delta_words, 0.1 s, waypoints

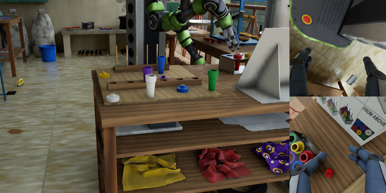R 403 215 1301, 45 89 -10, -40 10 -91, 55, tips 0 -37 145, 12 35 147, -12 35 147. L 270 655 1980, -34 91 23, -76 -41 51, 126, tips 0 75 145, 12 -74 147, -12 -74 146. Base. Camera 1179, 0 33 94, 100 -1 0

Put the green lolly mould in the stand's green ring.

R left 100 down 20 near 130 tipaway 7 cw 24 tipleft 15 open 1t500500500i500500500m500500500 L right 0t500500500i500500500m500500500 B500501500
